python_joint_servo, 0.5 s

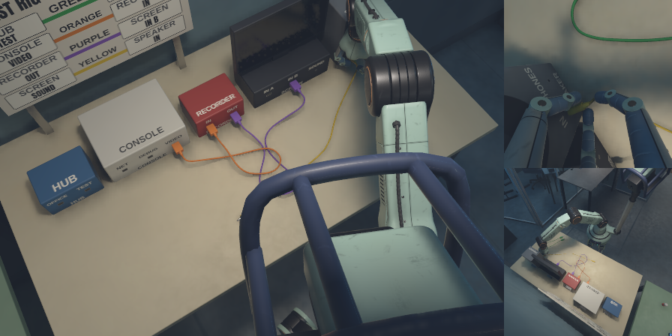R joints 39 41 74 0 48 -148, 466 -429 39, 6 -18 -98, -34 92 -19, 24, tips 0 -20 146, 17 10 146, -16 10 146. Torso joints 230. Base. Camera 11 304 1113, 34 -26 -90, -65 -76 -2
arm.servo_j([0.685, 0.720, 1.291, 0.002, 0.834, -2.591])
arm.gripper.move(0.024)
arm.move_thumb(0.000, -0.020, 0.146)
arm.move_index(0.017, 0.010, 0.146)
arm.move_middle(-0.016, 0.010, 0.146)
torso.move(0.230)
base.move(0.000, 0.000, 0.000)

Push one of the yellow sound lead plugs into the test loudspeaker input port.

arm.servo_j([0.678, 0.660, 1.276, -0.017, 0.926, -2.575])
arm.gripper.move(0.030)
arm.move_thumb(0.000, -0.023, 0.147)
arm.move_index(0.019, 0.012, 0.146)
arm.move_middle(-0.019, 0.011, 0.147)
